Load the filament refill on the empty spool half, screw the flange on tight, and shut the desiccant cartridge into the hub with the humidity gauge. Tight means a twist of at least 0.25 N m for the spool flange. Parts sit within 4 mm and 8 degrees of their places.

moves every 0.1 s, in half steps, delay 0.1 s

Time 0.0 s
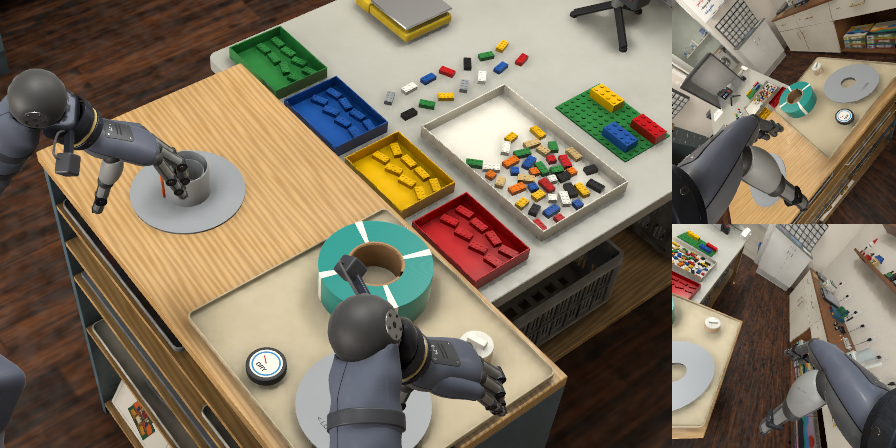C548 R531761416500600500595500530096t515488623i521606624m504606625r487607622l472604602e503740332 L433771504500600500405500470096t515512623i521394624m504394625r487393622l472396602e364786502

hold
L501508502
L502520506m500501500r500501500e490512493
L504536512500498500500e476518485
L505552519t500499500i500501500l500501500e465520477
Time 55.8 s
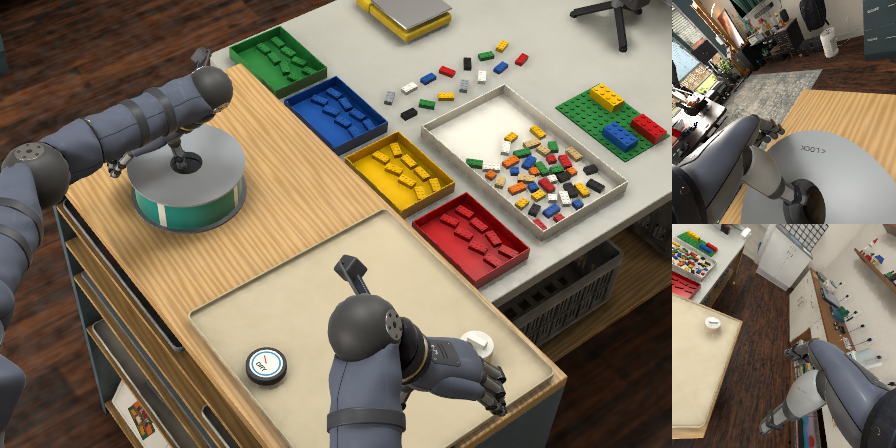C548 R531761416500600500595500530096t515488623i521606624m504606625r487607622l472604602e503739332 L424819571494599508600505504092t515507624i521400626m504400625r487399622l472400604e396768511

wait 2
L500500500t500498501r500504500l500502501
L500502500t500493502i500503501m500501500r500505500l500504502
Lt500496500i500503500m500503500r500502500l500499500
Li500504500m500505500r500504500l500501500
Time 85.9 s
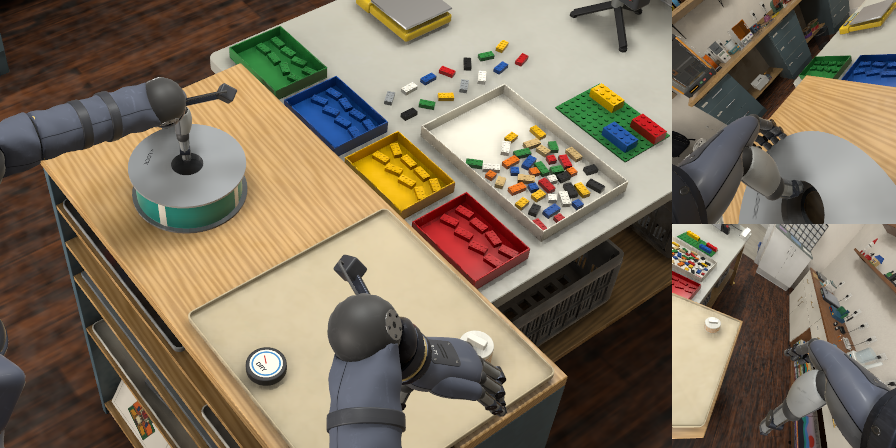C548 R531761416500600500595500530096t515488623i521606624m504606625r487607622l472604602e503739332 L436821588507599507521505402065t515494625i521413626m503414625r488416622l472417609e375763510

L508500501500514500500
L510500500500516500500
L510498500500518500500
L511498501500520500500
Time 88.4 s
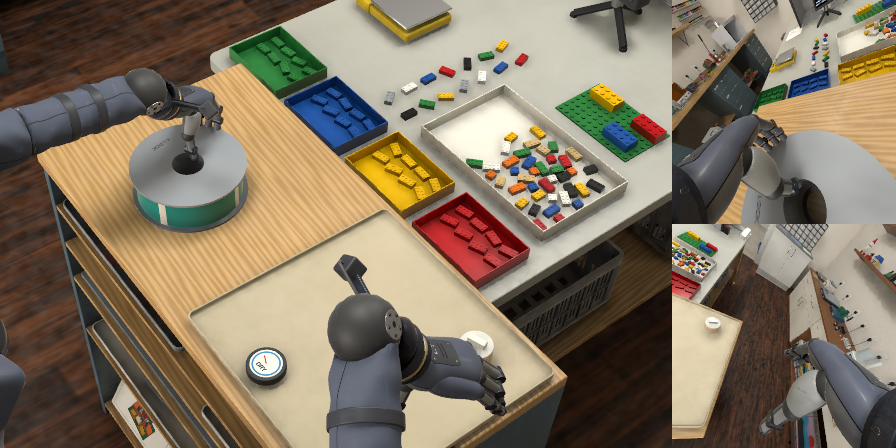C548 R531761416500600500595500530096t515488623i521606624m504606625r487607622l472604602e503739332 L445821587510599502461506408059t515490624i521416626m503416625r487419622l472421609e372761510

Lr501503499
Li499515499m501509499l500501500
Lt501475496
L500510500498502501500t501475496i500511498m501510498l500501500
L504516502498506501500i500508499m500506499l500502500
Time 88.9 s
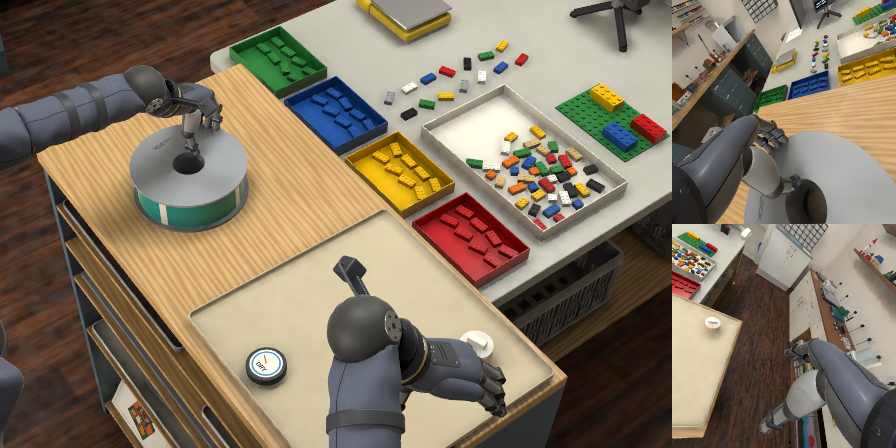C548 R530761415500600500595500530096t515488623i521606624m504606625r487607622l472604602e503739332 L446819587510599502461506408045t516482624i521424625m504421625r488420621l472422609e372761510

L506516501498512501500t501484496i500509499m500509500r500502500l500506500
L510514497498518501500l500507500
L514514495497522502500r500502500l500506500
L514514492494524502500t501484495i500505499m500506500l500504500
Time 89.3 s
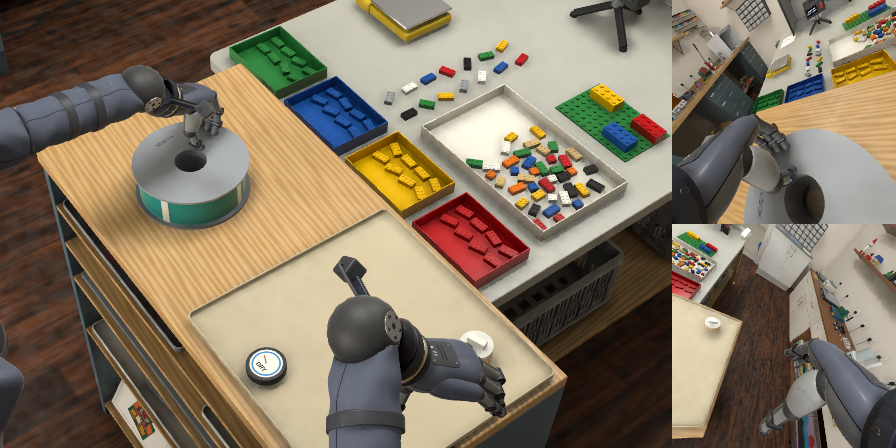C548 R530761416500600500595500530096t515488623i521606624m504606625r487607622l472604602e503739332 L447819587511599503454508412026t516473623i521435624m504429623r488423621l472427609e372761510

L514514492494522502500t501483495i500505499m500507500r500502500l500504500
L512514493494516502500
L510514493494510502500
Lr500502500
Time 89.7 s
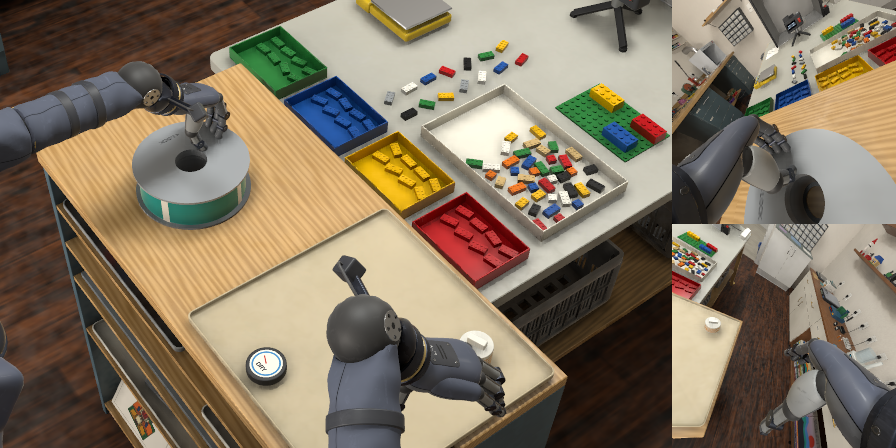C548 R530761416500600500595500530096t515488623i521606624m504606625r487607622l472604602e503739332 L448819586511599502441508419024t516473623i521438623m503430623r488426621l472432609e373762510

hold
hold
L506508495t502473490i500508498m501509499r500503500
L506500495t503471489i500509497
L505490496t502479493i500503499m501507500r500501500l500498500
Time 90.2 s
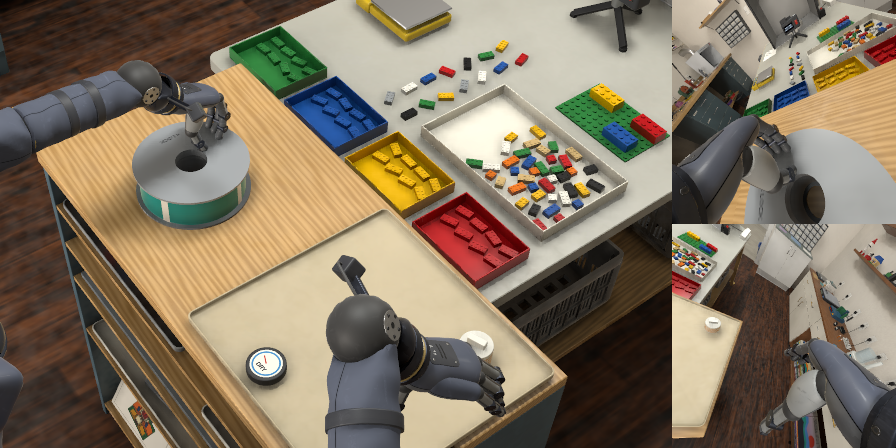C548 R530761416500600500595500530096t515488623i521606624m504606625r487607622l472604602e503739332 L449819586511599501440507420023t516472623i521439623m503430624r488428621l472433609e373762510

L502482496498498501500t499507502i500491502m501498501r500500501l500496500
L496478491501490504500t498531507i500480503m500485502r500491501l500487500
L489482486502482509500t498522506i500490503m500494502r500500501l500496500
L487490480500476510500t499520503i500488502m500490501r500494500l501492500
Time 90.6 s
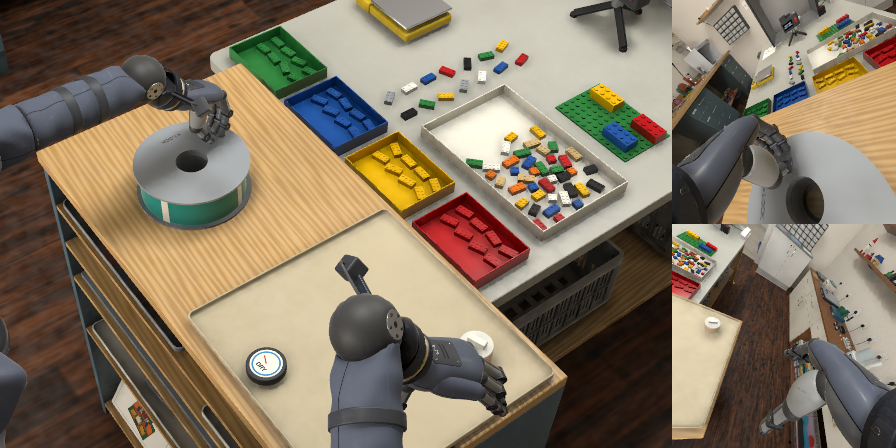C548 R531761416500600500595500530096t515488623i521606624m504606625r487607622l472604602e503739332 L449816584509600500442505419018t516465622i521434624m504431624r488427622l472427609e373761510

L486496475500474510500t500505500i500498500m500499500r499500500l501499500
L482498473502474509500t500511500i500490500m500490500r500490500l501492500
L481500475502474506500t500502500i500498500m500499500r500499500l500497500
L482500476500476503500t500509500i500491500m500492500r500492500l500492500
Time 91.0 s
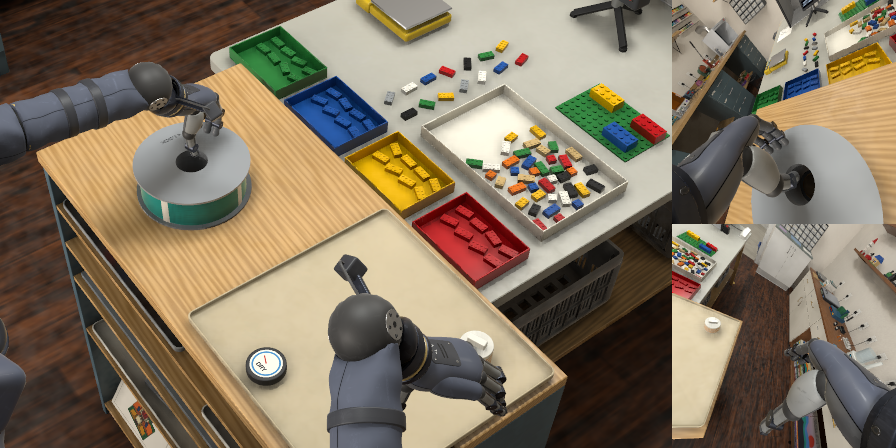C548 R531761416500600500595500530096t515488623i521606624m504606625r487607622l472604602e503739332 L446815580502600502458502409045t515483624i521423625m504423625r487422622l473420610e369759509

L486502475500478500500t500503500i500497500m500497500r500498500l500497500
L488506481500482500500t500511500i500490500m500489500r500489500l500494499
L491506489498488501500t500516500i500484500m500484500r500484499l500489496
L495502494t500521499i500482500m500478500r500481500l500486495
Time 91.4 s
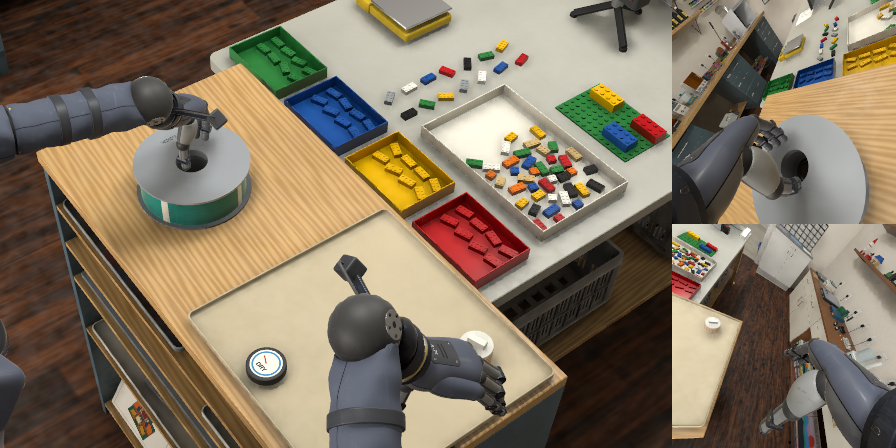C548 R531761416500600500595500530096t515488623i521606624m504606625r487607622l472604602e503739332 L442815575501600503473503404061t515491625i521415626m504415625r487415622l473413609e366757508

Li500488499l500489495
L500500500500500500500i500493498r500493500l500492496
L502500499r500496499
Ll499496498
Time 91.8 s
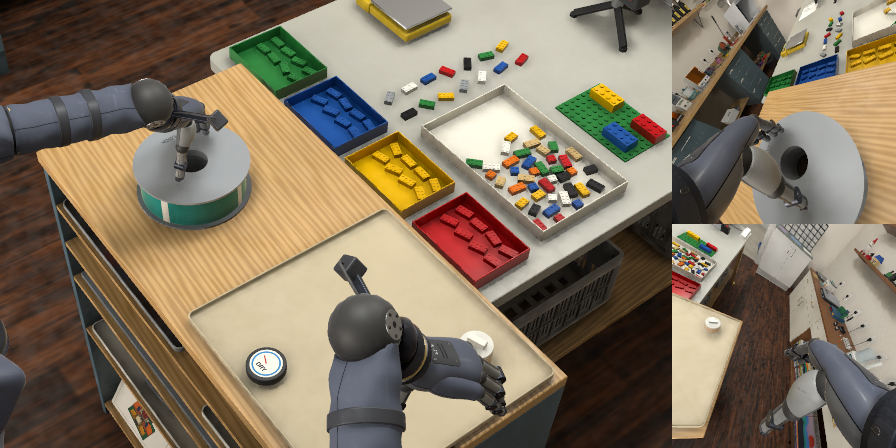C548 R531761416500600500595500530096t515488623i521606624m504606625r487607622l472604602e503739332 L442815574500600502475502403096t515512623i521396625m504394626r487396622l473399604e366756508

Li500499500
hold
hold
hold
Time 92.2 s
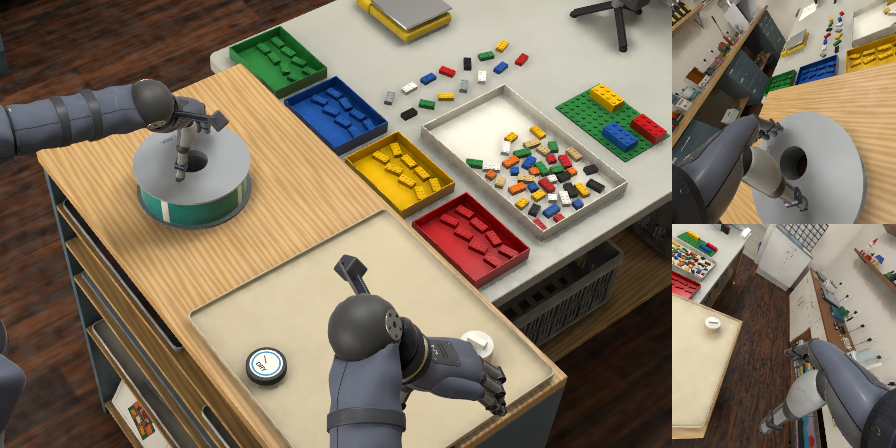C548 R531761416500600500595500530096t515488623i521606624m504606625r487607622l472604602e503739332 L442815574500600502475502403096t515512623i521394624m504393626r487393621l472396602e366756508

hold
L500502500
L500504497
L500506497
L499508498
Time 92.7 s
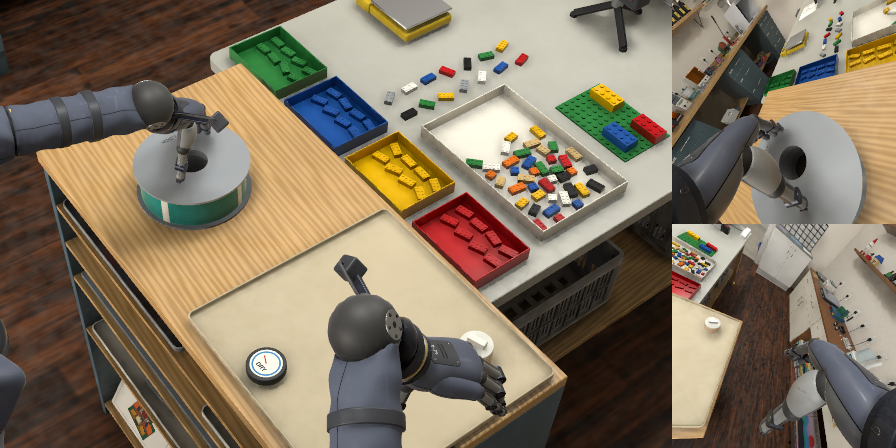C548 R531761416500600500595500530096t515488623i521606624m504606625r487607622l472604602e503739332 L442816574500600502475502403096t515512623i521394624m504393626r487393621l472396602e366757508

L497510500
L499512498
L500512497
L500512497
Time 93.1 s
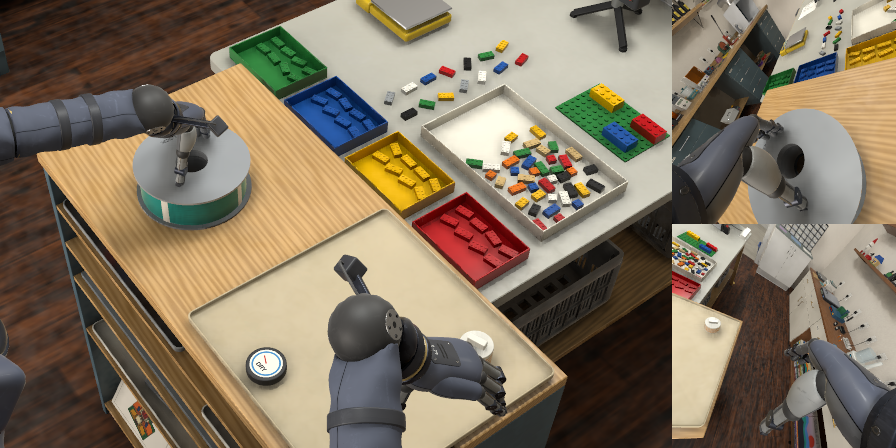C548 R531761416500600500595500530096t515488623i521606624m504606625r487607622l472604602e503739332 L442818574500600502475502403096t515512623i521394624m504393625r487393621l472396602e366757508

L502514499
L500516500m501501500
L500518500t501501500
L500518500
L500518500m501502501
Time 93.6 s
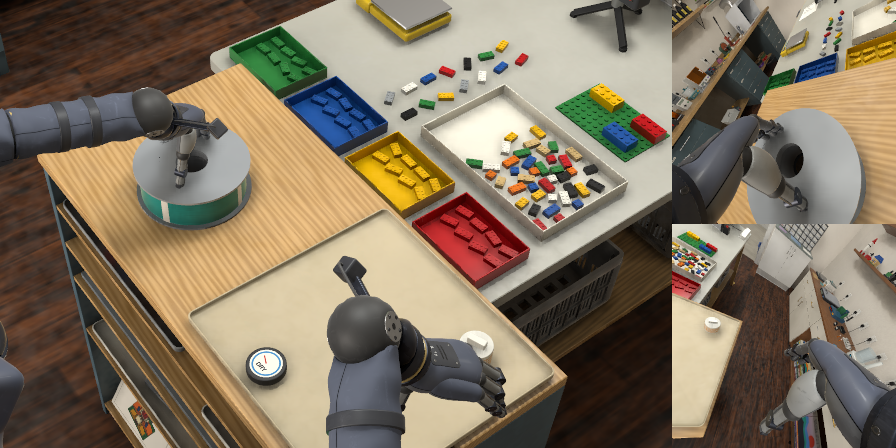C548 R530761416500600500595500530096t515488623i521606624m504606625r487607622l472604602e503739332 L442819574501600503476503403096t515513623i521394624m504393625r487393621l472396602e366757508

Lt501500500
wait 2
L502518499498502501500
L502518499498504501500t501499500
L502518499497508502500
L502520499498510501500m501502502
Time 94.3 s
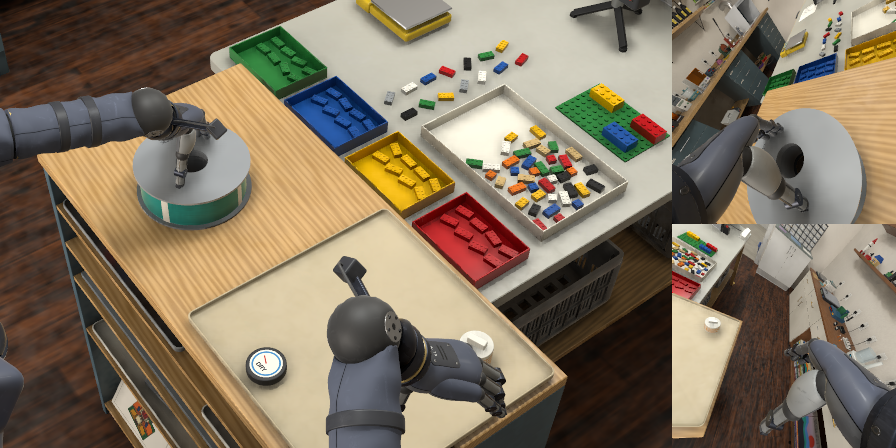C548 R530761416500600500595500530096t515488623i521606624m504606625r487607622l472604602e503739332 L441818574501600503474503403096t516513623i521394624m503393625r487393621l472396602e366757508

L502520499497510500500
L500520500496512501500
L500520500497514502500t498498500m503502501
L502522499497514502500t496498500
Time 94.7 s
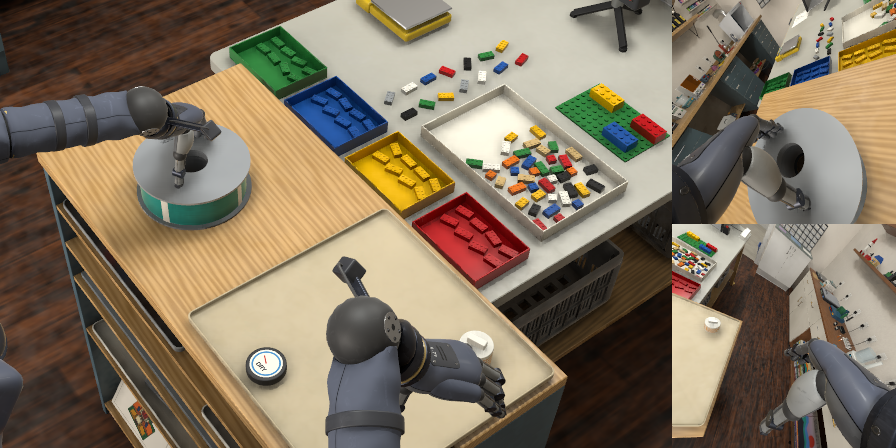C548 R530761415500600500595500530096t515488623i521606624m504606625r487607622l472604602e503739332 L441818574501600503468504405096t519513623i521394624m502393625r487393621l472396602e365756508

L502520499496512501500t495497500m504502501
L500520500497512502500t494496501
L501520502498510501500t494495501m504503501
L503520500497508500500t494494501m504503501
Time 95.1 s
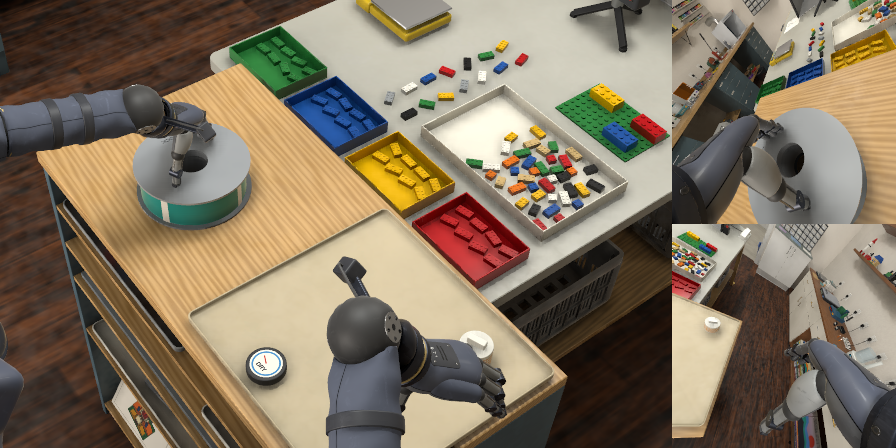C548 R530761415500600500595500530096t515488623i521606624m504606625r487607622l472604602e503739332 L441818574501600503462503408096t518513622i521394624m503393625r487393621l472396602e364755508

L501520502497506502500t494493501
Lt494494501m503504501
Lt494495500
Lt494496500
Lt494495501
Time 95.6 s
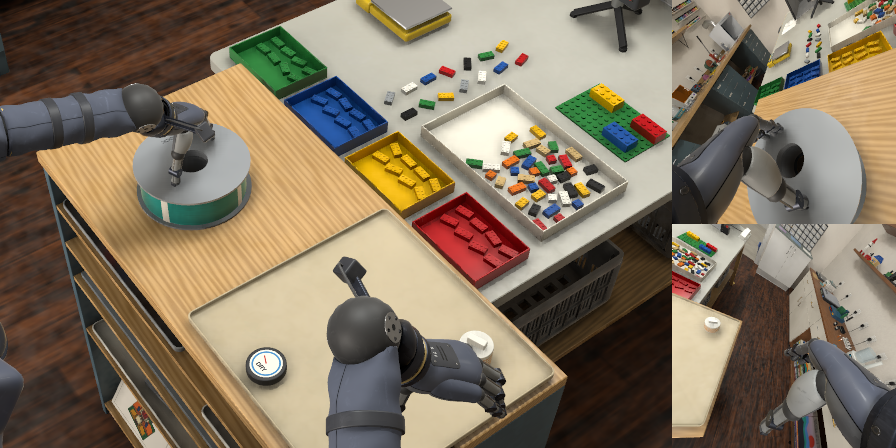C548 R530761415500600500595500530096t515488623i521606624m504606625r487607622l472604602e503739332 L441818574501600503460503408096t516511622i521394624m504393625r487393621l472396602e365755508

Lt494495501
Lm502504501
Lm502504501
L500520500
hold
Lt495496500
hold
hold
Lm501505501
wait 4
Lt496496501
hold
Lm501505502
hold
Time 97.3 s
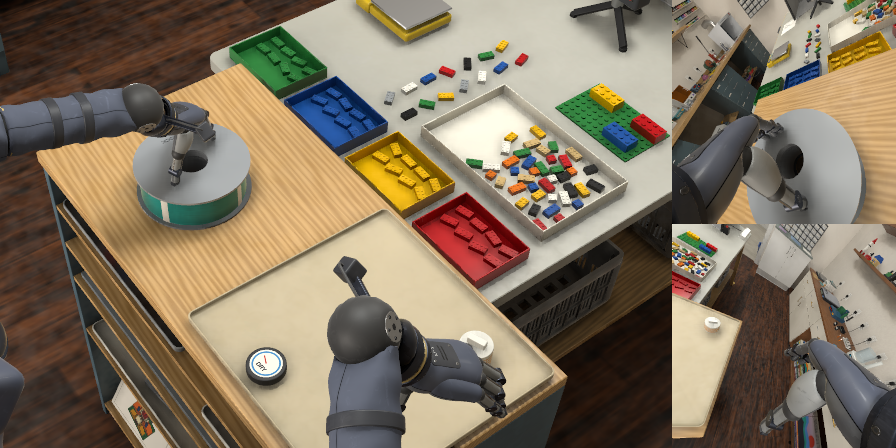C548 R531761415500600500595500530096t515488623i521606624m504606625r487607622l472604602e503739332 L442818574501600503460503408096t515511623i521394624m504394625r487393621l472396602e365755508

hold
hold
Lt497496500
hold
Lm501505501
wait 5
L498522501m501506501
L498526501t497496501
L498530501
L498534501
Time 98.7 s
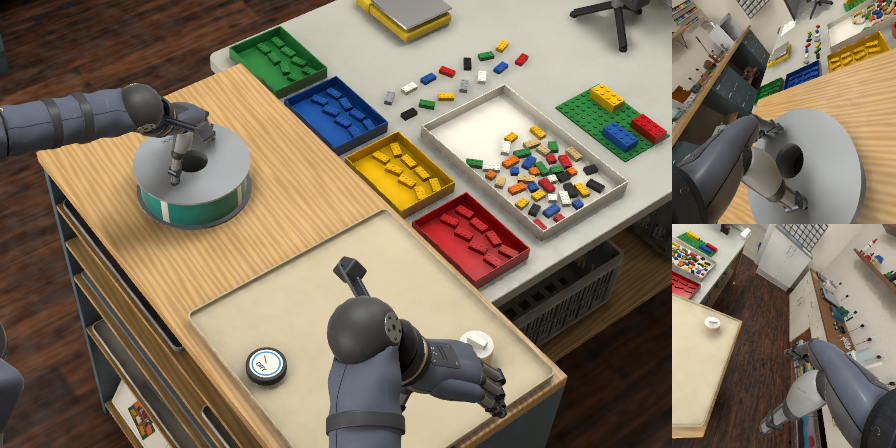C548 R530761415500600500595500530096t515488623i521606624m504606625r487607622l472604602e503739332 L442818574501600503460503409096t515511622i521394624m504393625r487393621l472396602e364755508

L499536498
L499538498
Lt498496501
L500538497498504501500
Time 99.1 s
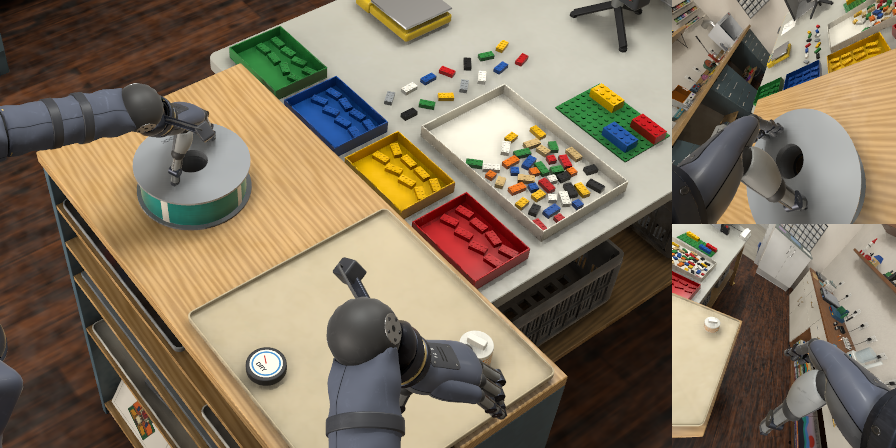C548 R530761415500600500595500530096t515488623i521606624m504606625r487607622l472604602e503739332 L442818574501600502460503408096t515511622i521394624m504393625r487393621l472396602e365755508

L500538497498506501500
L499538498500508503500
L499538498500510503500
L499538498500512503500m502506502
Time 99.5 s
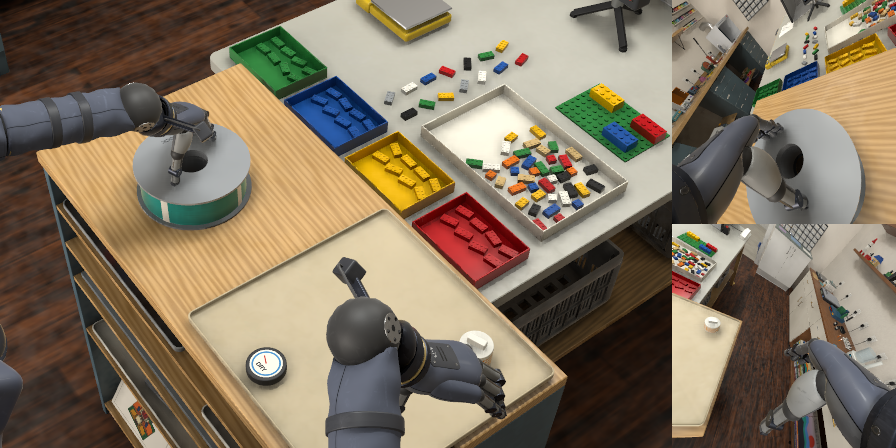C548 R530761415500600500595500530096t515488623i521606624m504606625r487607622l472604602e503739332 L442818574501600502457503410096t516511623i521394624m503393625r487393621l472396602e365755508

L499538498500514503500m503506502
L499538498500516503500
L497538500500516503500t494497500m504506502
L497538500498514501500t493497500
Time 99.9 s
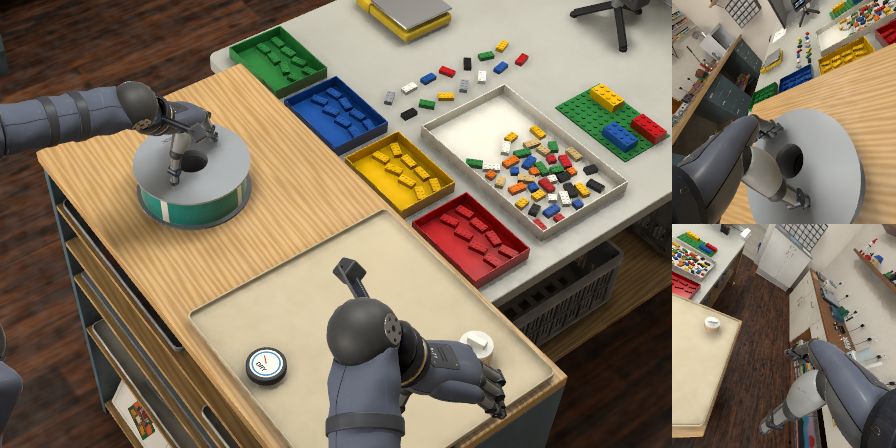C548 R530761415500600500595500530096t515488623i521606624m504606625r487607622l472604602e503739332 L442818574501600502451503413096t519511623i521394624m502394625r487393621l472396602e364755508

L498538501498514501500t491497500m505506502
L498538501500516503500t490496500
L498538501500516503500t489496500
L497538502498512504500t488496500m505505501
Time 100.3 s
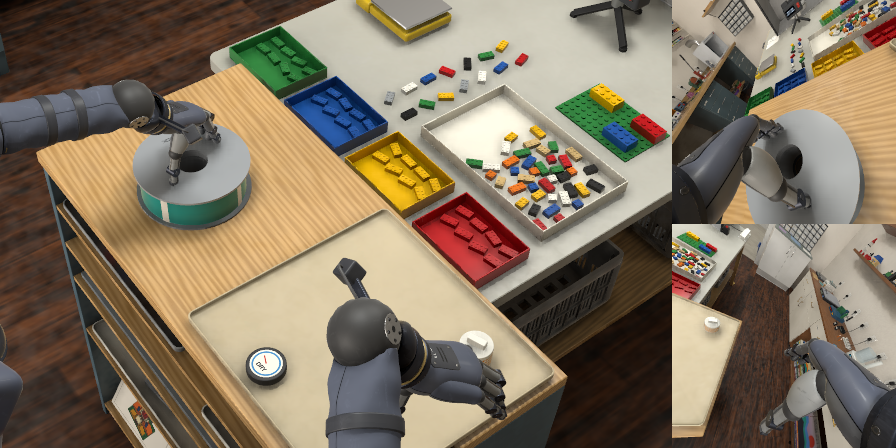C548 R530761415500600500595500530096t515488623i521606624m504606625r487607622l472604602e503739332 L442818573502600502445503417096t520511623i521394624m503395625r487393621l472396602e364754508

L497538502498510504500t487495500
hold
Lt488495500m504504502
Lm503503502
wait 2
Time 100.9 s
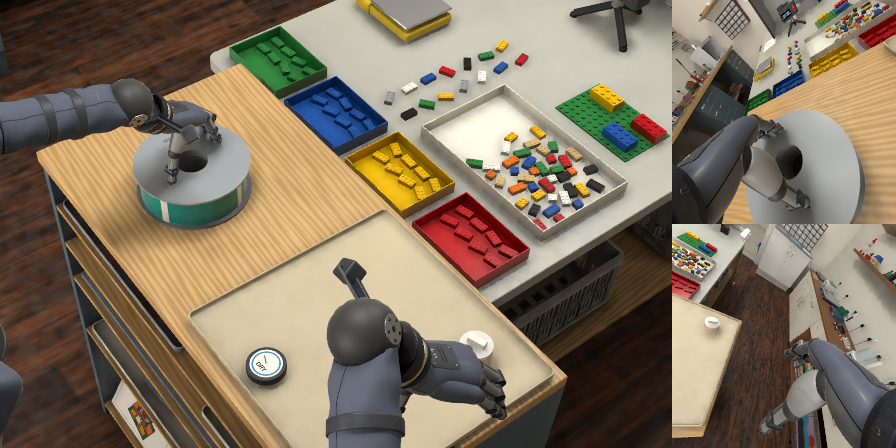C548 R530761415500600500595500530096t515488623i521606624m504606625r487607622l472604602e503739332 L442818573502600503443503418096t518511622i521394624m505395626r487393621l472396602e364754508

Lt489495500
Lm503502501
hold
Lm503502501
hold
Lm503501501
L497538502
hold
Lm502501501
Lt490496500
hold
hold
Lm502500501
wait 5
Lm502499501
hold
hold
Lt491496500
hold
hold
hold
Lm503499500
hold
hold
hold
hold
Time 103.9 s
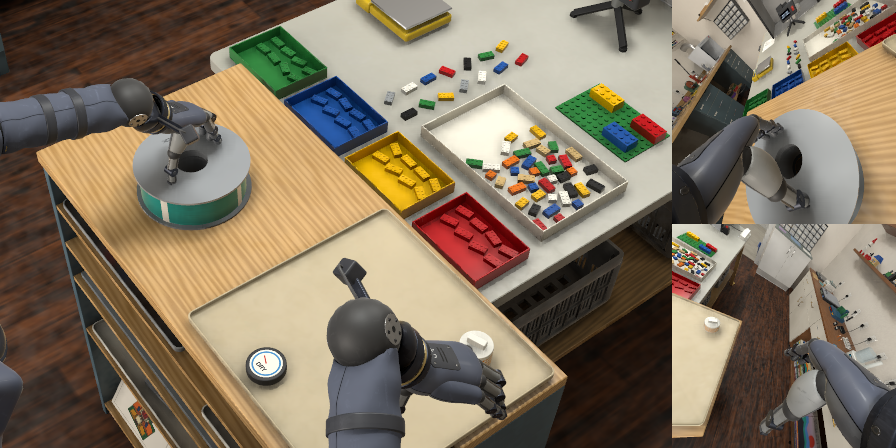C548 R530761415500600500595500530096t515488623i521606624m504606625r487607622l472604602e503739332 L442818573502600502443503418096t518511622i521394624m504394625r487393621l472396602e364754508

Lm502499501
hold
hold
Lm502498501
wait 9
Lt492497500
hold
L498532504
L498526504
L498516504
L498504504t492495501i500501501m502500501r500502500l500501501
L501496504497502500500t495497500i500501500m501498500r500500501l501500500
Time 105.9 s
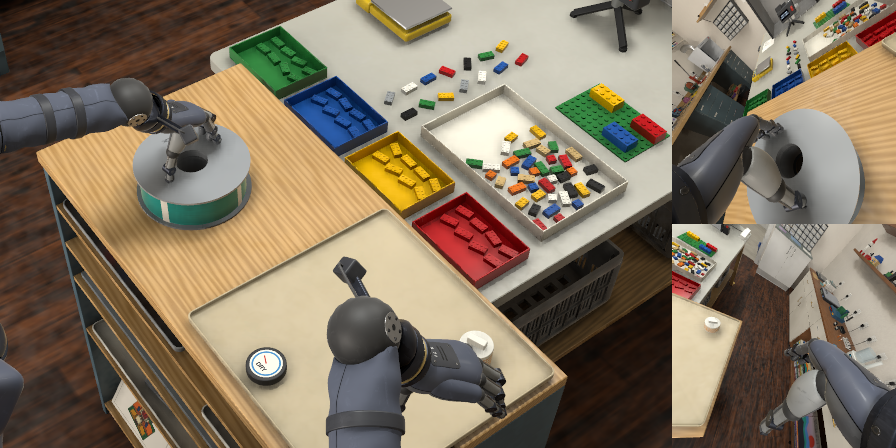C548 R530761416500600500595500530096t515488623i521606624m504606625r487607622l472604602e503739332 L442818573501600502442503419096t513509622i521394624m505394626r487393621l472396602e363754507

L501488504498500497500t501500501m500499500r500501500l500501500
L504484512499496496500t504504501
L507484520500492493500i500498500m499503500r500502500
L512490526498490491500t503502500i500497499l500502501
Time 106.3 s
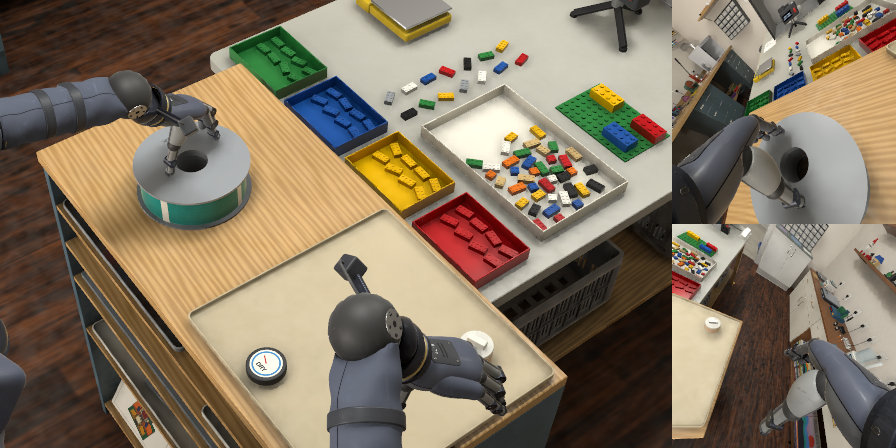C548 R531761416500600500595500530096t515488623i521606624m504606625r487607622l472604602e503739332 L442816576504600501443503418096t513510623i521399626m506393626r487395621l472397603e363754507

L512494531498490491500t501499501i500499500m499504500r500502500l500503502
L512498531497490492500
L512500531499490496500t500497501i500502501r500502500l500500501
L513504530500490497500t501494502m499499500
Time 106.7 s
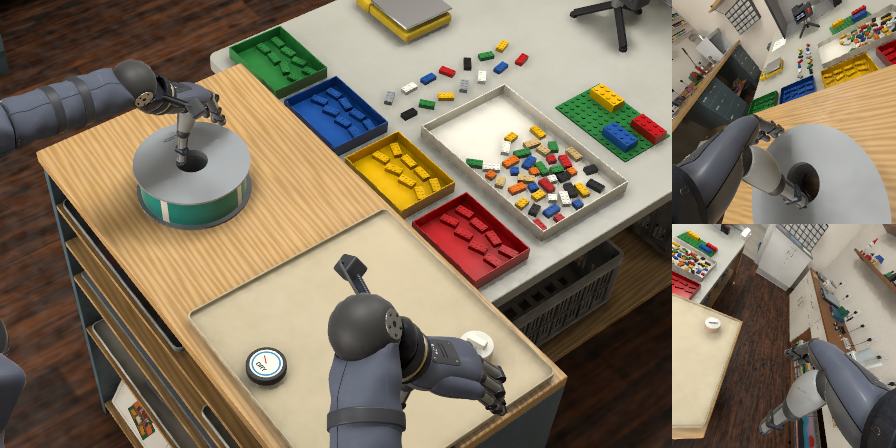C548 R531761416500600500595500530096t515488623i521606624m504606625r487607622l472604602e503739332 L445815582509600500450505414096t515509624i521398625m505397626r487397621l472400604e367757509

L513506530502490499500t500497501m500501500r500502500l500499499
L511508524500490500500t500496501m500501500l500501500
L508512517500492500500t500489502i500505501m500503500r500502500
L504516509t500501500i500502500m500499500
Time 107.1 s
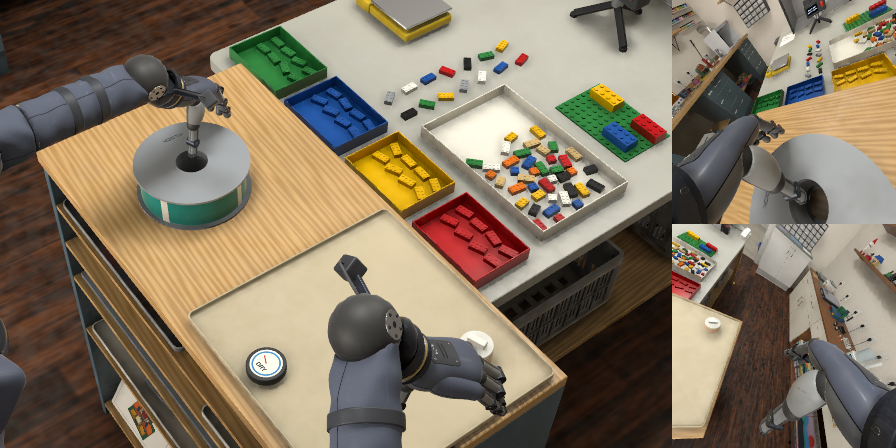C548 R531761416500600500595500530096t515488623i521606624m504606625r487607622l472604602e503739332 L448816588510599500456505410091t515504625i521399626m504398626r487399621l473403606e374762510

L502520503503498500500t500495501i500503501m500502500
L502522499t500506498i500499499
L500518497t500498500i500502500m500501500
L502510499t500487501i500508501m500503500
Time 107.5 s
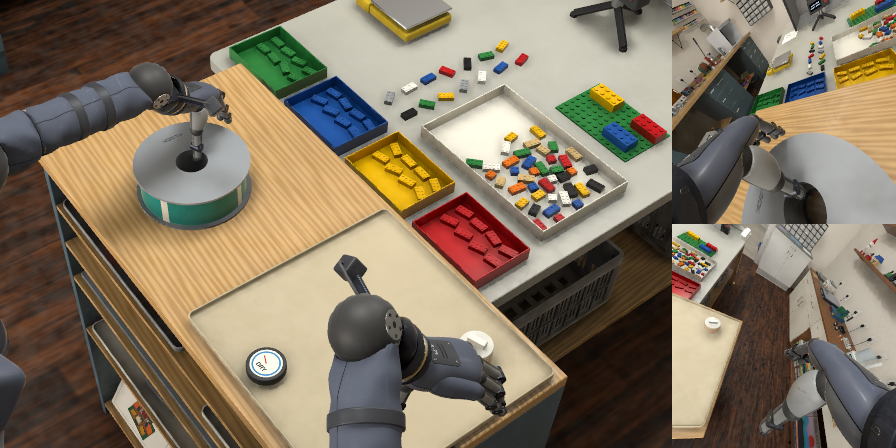C548 R531761416500600500595500530096t515488623i521606624m504606625r487607622l472604602e503739332 L448820589510599502458506410085t515502626i521403627m504400626r487400621l473404606e376764510

Lt501473501i500512500m500507500
Lt501478501i500507500m500506500r500504500l499500500
Lt501486500i500504499r500506500l500501500
Lt500499499i500501499m500499500r500506500l500501501
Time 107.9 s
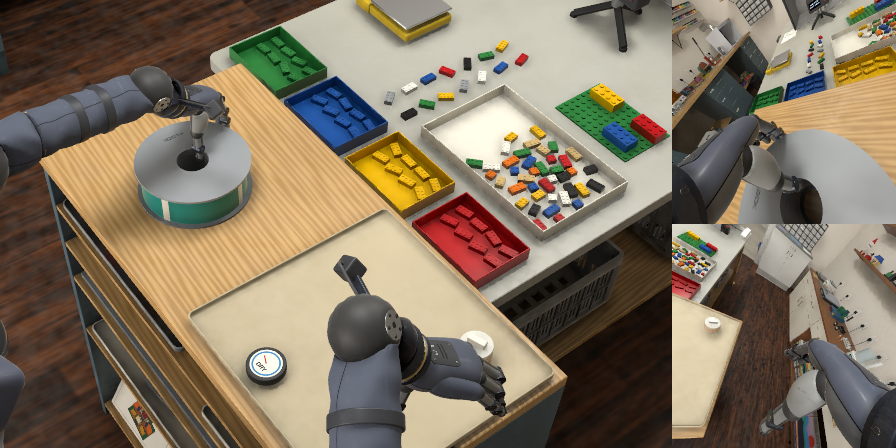C548 R531761416500600500595500530096t515488623i521606624m504606625r487607622l472604602e503739332 L448821588510600501458505410068t515491627i521410627m504406626r488402621l473405607e376764510

Lt500505499i500501499m500498500
L500496503t500496500i500504500m500499500
L499496506t500495500i500502500
Lt500487500i500505500m500503500
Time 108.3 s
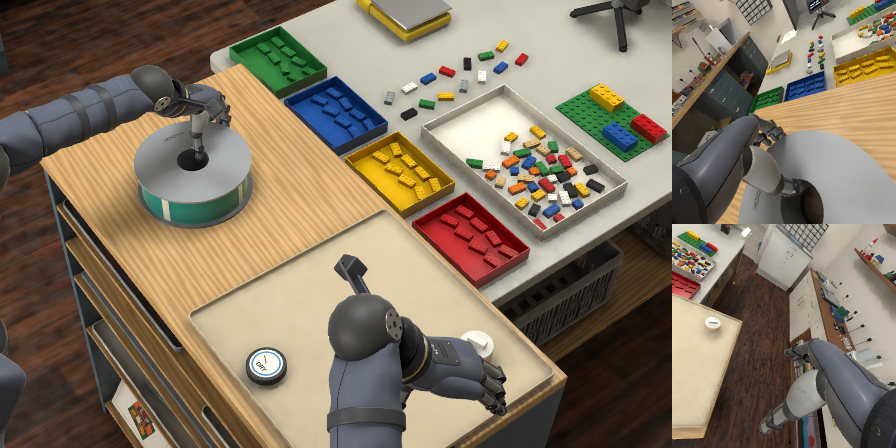C548 R531761416500600500595500530096t515488623i521606624m504606625r487607622l472604602e503739332 L448821589510600501458505410071t515494626i521411627m504405626r488407621l473406607e376764510

Lt500479499i500508500m500505500
Lt500479499i500508500
Lt501477497i500513499m500506499r500504500l500503501
Li500515499l500504502
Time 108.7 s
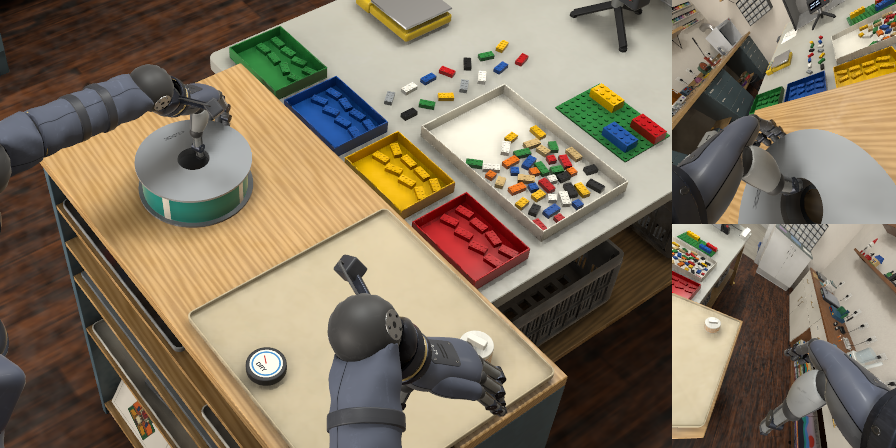C548 R531761416500600500595500530096t515488623i521606624m504606625r487607622l472604602e503739332 L448821589510600501458505410066t515491626i521410626m504409626r488407621l473406607e376764510

Lt500478497i500517499m500505499r500504500
Lt500476496i500519499m500506500r500504500l500504501
Lt500475496m500506500r500504500l500504501
L500496497500502500500i499518499r500504500
L502496496500504500500
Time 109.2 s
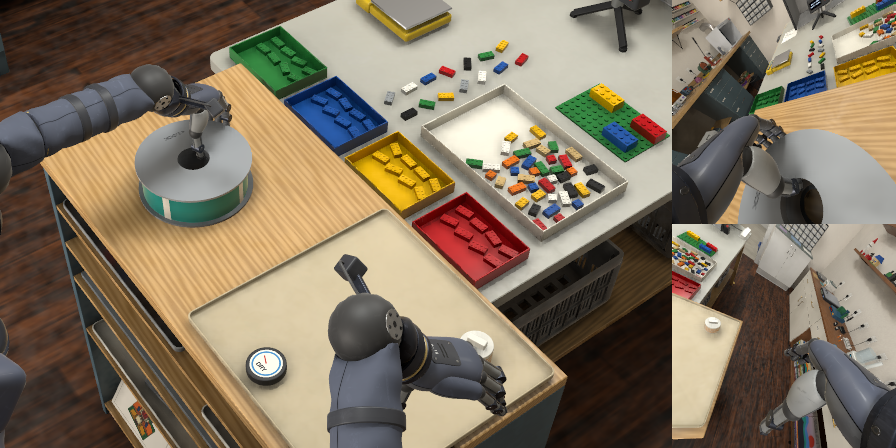C548 R531761416500600500595500530096t515488623i521606624m504606625r487607622l472604602e503739332 L448821589510600501458505410065t516492625i521411626m504411625r487412621l473412609e376764510

L502496496500506500500
L504494495500508500500
L504494495500510500500
L505494496502510499500
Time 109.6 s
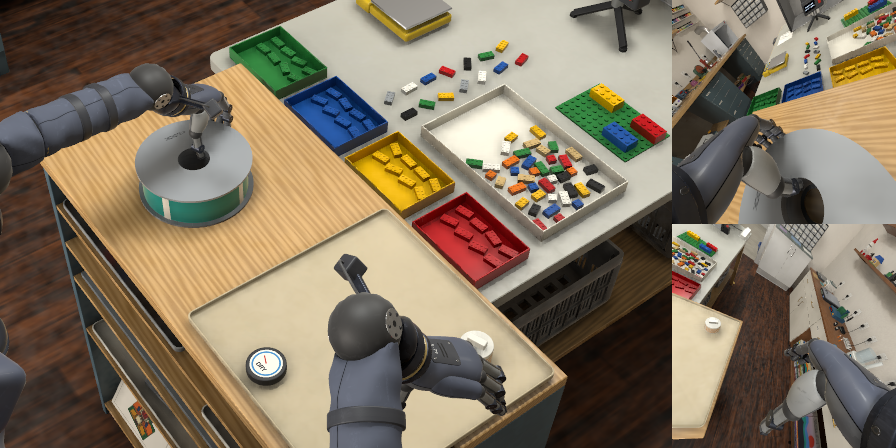C548 R531761416500600500595500530096t515488623i521606624m504606625r487607622l472604602e503739332 L449822589509600501454505411065t516491625i520411626m504412625r487413621l473413610e377765510

L502494496502508499500
L502494496500508500500
L502494496500510500500t497474496i500519499r501503500
L502494496500508500500
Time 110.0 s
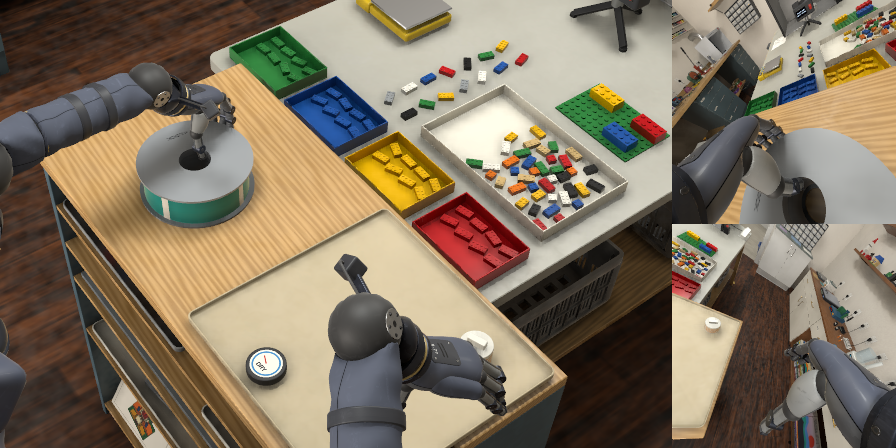C548 R531761416500600500595500530096t515488623i521606624m504606625r487607622l472604602e503739332 L450822588510600500449505414065t517491625i520411626m504412625r487413621l473413610e377765510

L500494497500506500500
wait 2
Lt496479498i501515500
Lt498492500i500506500m500501500r500501500
Lt500501500i500499500m500499500r500499500l500499500
Lt500502500i500498500m500498500r500498500l500498500
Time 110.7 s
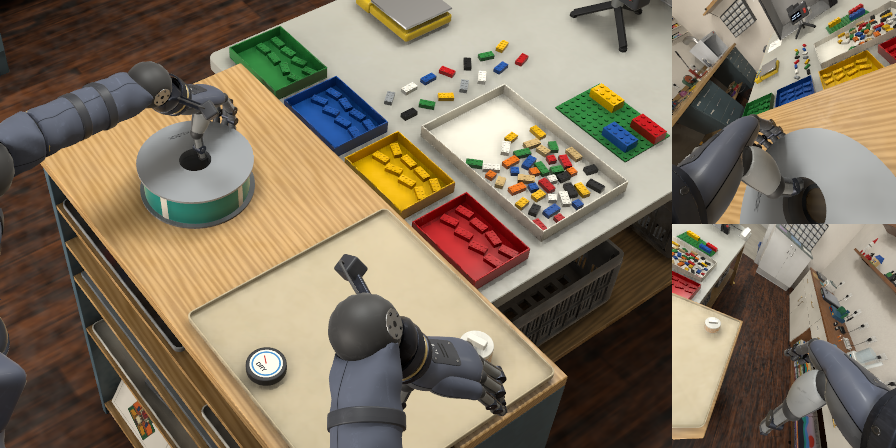C548 R531761416500600500595500530096t515488623i521606624m504606625r487607622l472604602e503739332 L450821588510600500446505416066t517492625i520411626m504412625r488413621l473413610e377765510

Lt500502500i500497500m500497500r500496500l500497499
Lt500503500i500496500m500496500r500495500l500496499
Lt499512500i500492501m500490500r500489500l500490496
Lt498511499r500490500
